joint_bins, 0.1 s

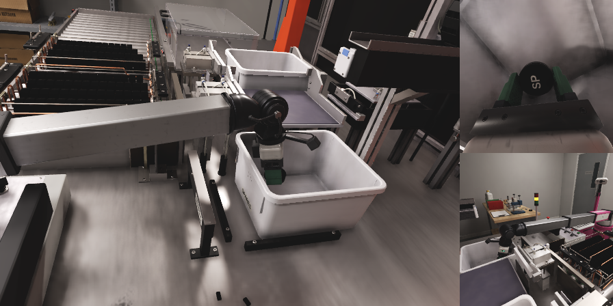R joints 84 96 387 381 -7 -81 -152, 50 -1346 82, -10 -26 -96, -93 38 -1, 55. Camera -502 -1025 537, 79 -27 -55, -24 -96 13

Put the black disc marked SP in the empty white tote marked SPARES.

128 126 128 128 128 130 128 121
